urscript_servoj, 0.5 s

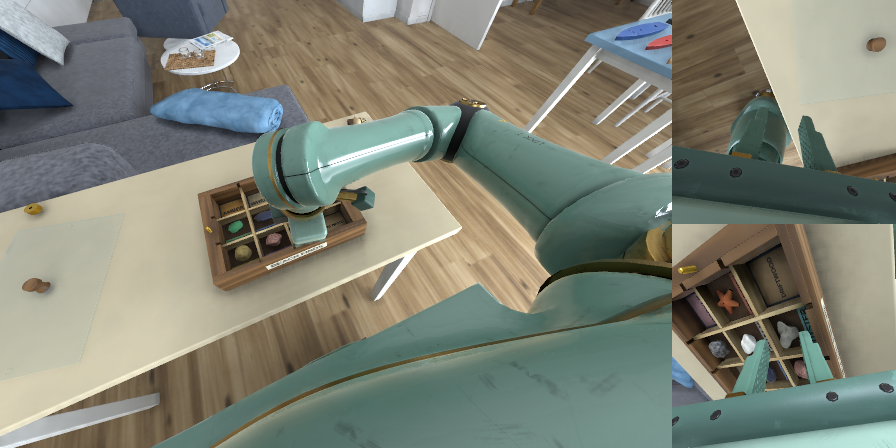R joints 83 22 -77 131 115 -141 -107, 407 -56 866, 30 1 -95, -94 15 -30, 35. L joints 142 100 -103 132 -137 147 -146, 320 422 977, 0 -1 -100, 84 -54 0, 36. Torso joints 213. Base. Camera 184 -27 1229, 46 -20 -86, -40 -92 0
servoj([1.4536, 0.3916, -1.3407, 2.2938, 2.0086, -2.4600, -1.8664]) # right
rq_move(174) # right
servoj([2.4808, 1.7476, -1.7890, 2.3124, -2.3832, 2.5740, -2.5556]) # left
rq_move(173) # left
set_torso([0.213])
set_base([0.000, 0.000, 0.0000])

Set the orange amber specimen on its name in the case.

servoj([1.5271, 0.3999, -1.3421, 2.2955, 2.0800, -2.4422, -1.8314]) # right
servoj([2.4621, 1.7602, -1.7787, 2.2922, -2.4034, 2.5761, -2.5763]) # left
set_base([0.000, 0.000, -0.0003])
